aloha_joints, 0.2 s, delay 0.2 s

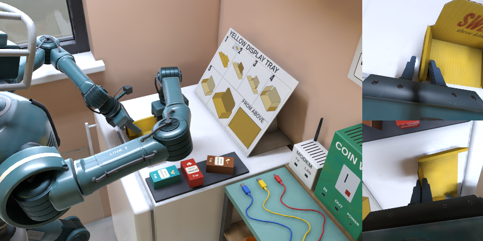R joints 99 15 -99 77 -80 85 -20, 514 -38 82, 1 1 -100, -99 15 0, 1. L joints 87 41 -101 125 -135 73 -96, 459 103 23, 57 -10 -82, -17 -99 0, 32. Torso joints 339. Base. Camera -17 -833 893, 46 63 -63, 81 -58 1
[1.513, 0.714, -1.768, 2.180, -2.361, 1.283, -1.682, 0.29, 1.732, 0.266, -1.734, 1.348, -1.392, 1.480, -0.358, 0.01, 0.339, 0.000, 0.000, 0.000]

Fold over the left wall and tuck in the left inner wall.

[1.515, 0.715, -1.767, 2.177, -2.356, 1.283, -1.689, 0.07, 1.724, 0.273, -1.728, 1.343, -1.385, 1.473, -0.361, 0.13, 0.339, 0.000, 0.000, 0.000]
